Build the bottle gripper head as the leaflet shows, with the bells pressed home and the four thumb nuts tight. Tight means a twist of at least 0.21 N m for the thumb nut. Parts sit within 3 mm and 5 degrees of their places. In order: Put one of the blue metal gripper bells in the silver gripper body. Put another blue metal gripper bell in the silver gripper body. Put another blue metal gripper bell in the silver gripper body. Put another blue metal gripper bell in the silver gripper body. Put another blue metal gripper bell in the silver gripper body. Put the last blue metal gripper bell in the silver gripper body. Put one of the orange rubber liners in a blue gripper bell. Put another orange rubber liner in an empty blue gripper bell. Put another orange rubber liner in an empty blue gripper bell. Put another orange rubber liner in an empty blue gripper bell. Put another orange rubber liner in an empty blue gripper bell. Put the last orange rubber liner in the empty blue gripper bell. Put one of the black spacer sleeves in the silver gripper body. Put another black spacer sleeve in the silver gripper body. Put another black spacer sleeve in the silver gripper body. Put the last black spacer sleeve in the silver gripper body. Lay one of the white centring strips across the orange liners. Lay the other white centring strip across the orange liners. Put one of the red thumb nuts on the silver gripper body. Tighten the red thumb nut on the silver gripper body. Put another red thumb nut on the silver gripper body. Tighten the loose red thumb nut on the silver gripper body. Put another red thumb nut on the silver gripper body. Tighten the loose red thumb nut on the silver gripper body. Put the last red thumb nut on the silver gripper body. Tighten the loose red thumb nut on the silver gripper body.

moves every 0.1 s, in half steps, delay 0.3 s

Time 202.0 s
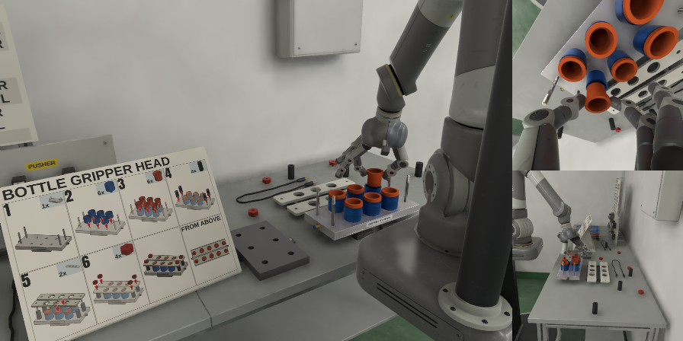C521 R581592496499595532405490529038t500468675i530595676m500529678r470602674e587464398

R496502502500500503500
hold
R500500500500500503500
R500500500
R500500500502500501500
hold
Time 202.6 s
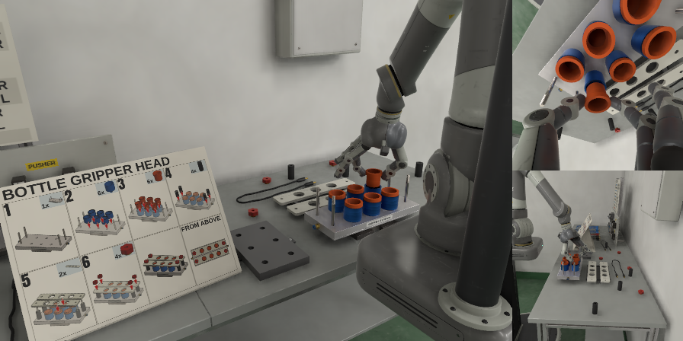C521 R580592497498595532405488529038t500468675i530595676m500529678r470602674e587464398

hold
R498502499
R498506499
R500508500
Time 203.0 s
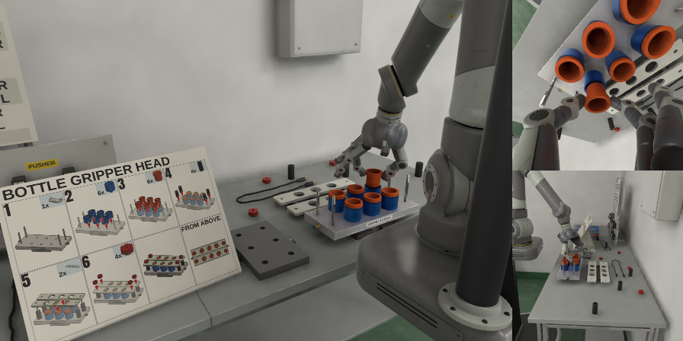C521 R580592496497594533405487529038t500468675i530595676m500529678r470602674e587464398

R502508501
R500508500
R498508499
R498506499
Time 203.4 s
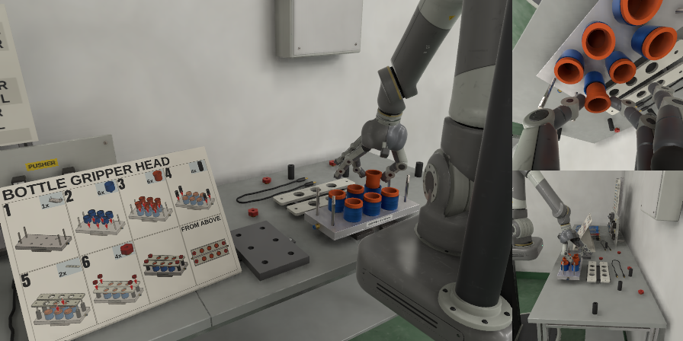C521 R580594496497594533405487529038t500468675i530595676m500529678r470602674e587464399

R500504500
hold
hold
hold
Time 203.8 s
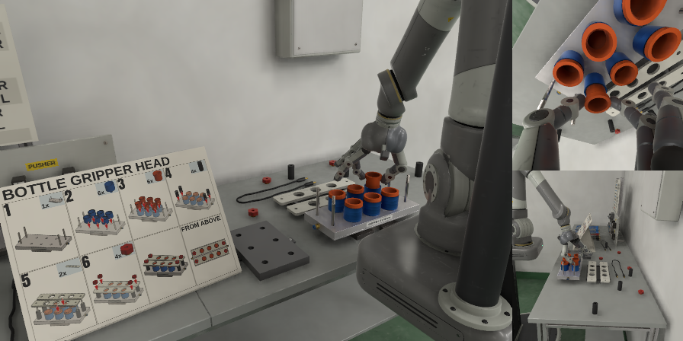C521 R580595496497594533405487529038t500468675i530595676m500529678r470602674e587464400

R500502500
R500506500
R500510500
R500510500
R500508500
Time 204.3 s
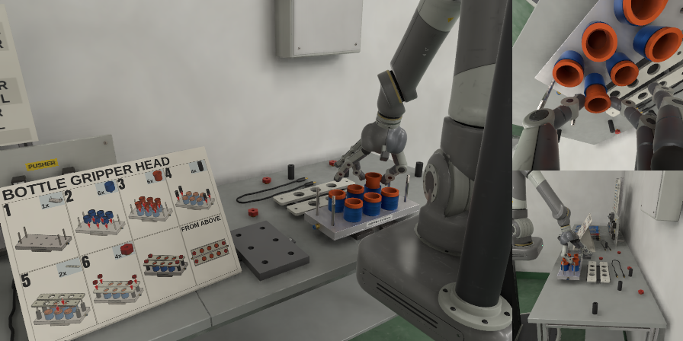C521 R580596496497594533405487529038t500468675i530595676m500529678r470602674e588464401

R500508500
R500506500
hold
hold
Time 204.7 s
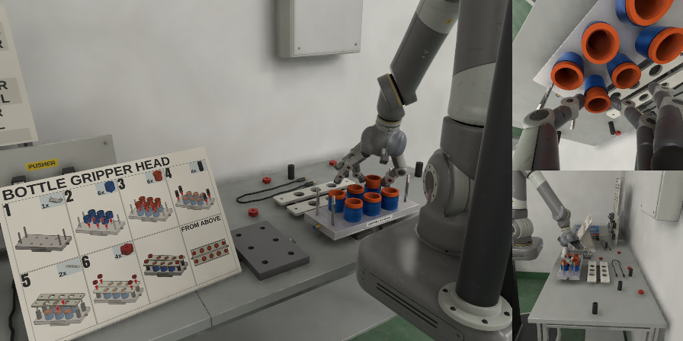C521 R580598497497594533405487529038t500468675i530595676m500529678r470602674e588464403

R500502500
R500506500
R500508500
R500510500
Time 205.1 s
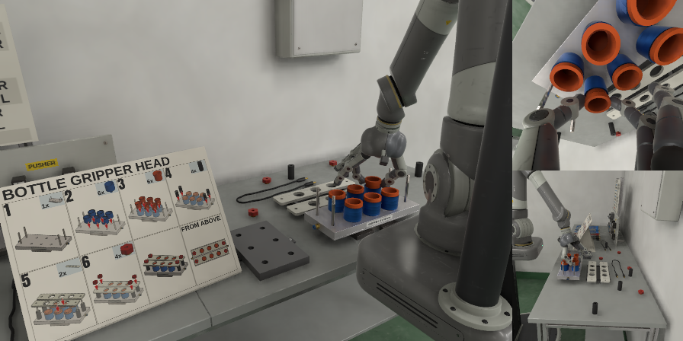C521 R580598497497594533405487529038t500468675i530595676m500529678r470602674e588464404

R500510500
R500510500
hold
R498508499497500500500
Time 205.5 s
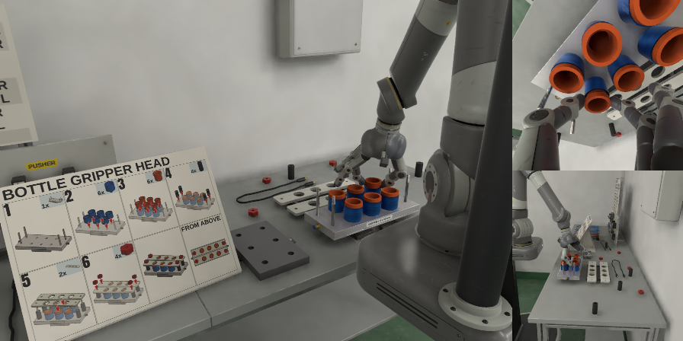C521 R581600497497594533405487529038t500468675i530595676m500529677r470602674e588464405

hold
hold
Rt500506499m500489497r500505497
Rt500502500m500496499r500502499
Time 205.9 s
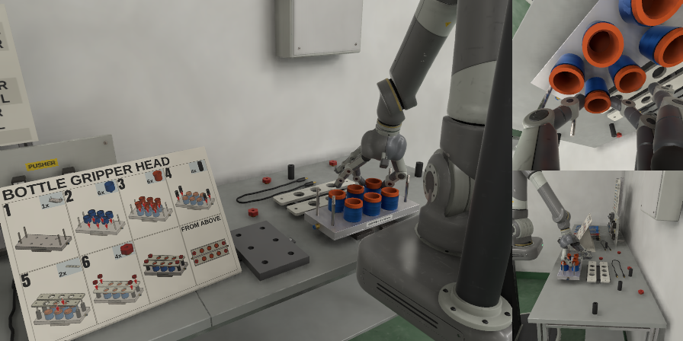C521 R581600497498595532405488529037t500468675i530595676m500529677r470602674e588464406

Rt500499500m500501500r500501500
Rt500498500m500502500r500499501
Rt500497500m500503500
Rt500496500m500504500
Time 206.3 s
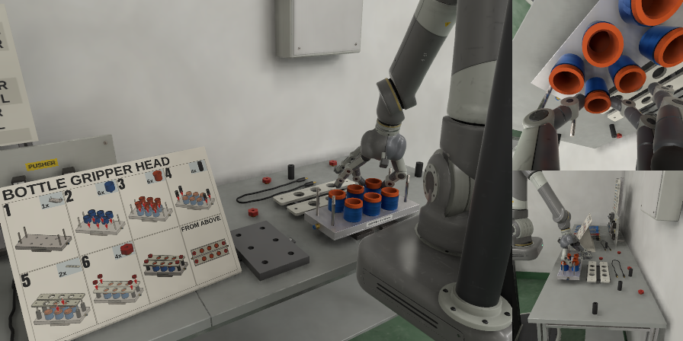C521 R581600496497595532405488529040t500467675i530595676m500530678r470603673e588464406

R500500500t500493500i500514493m500507500r500509494
Ri500520489r500512492
Rt500497500i500520488r500518487
Ri500515489r500513491
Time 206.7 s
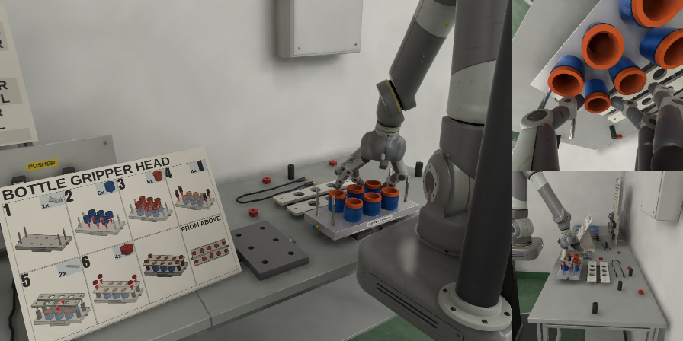C521 R580601496497595532405488529049t500462675i530598675m500535678r470602674e588464406

Ri500510492
Ri500507494r500505496
Rr500507494
Rr500507494
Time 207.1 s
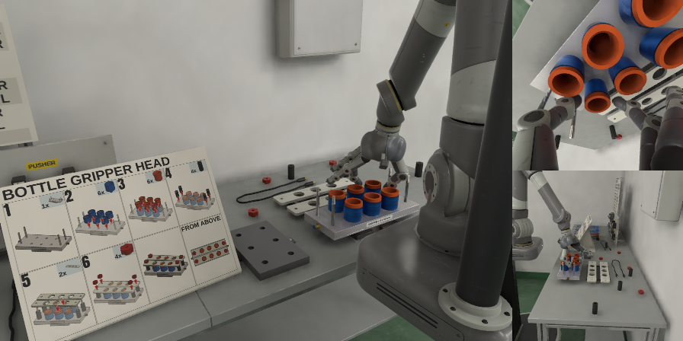C521 R580601496497595532405488529056t500460675i530620661m500539678r470617664e588464406

hold
Ri500501499
R502494501
R502486501
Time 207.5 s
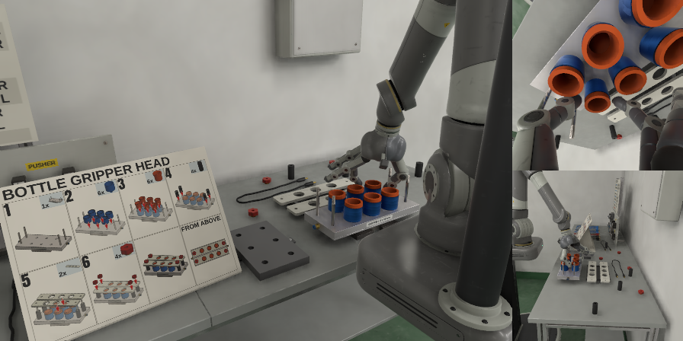C521 R581601496497595532405488529056t500460675i530624658m500539678r470624658e588464406

R502474501
R499462502
R499450504
R502442507500502500500
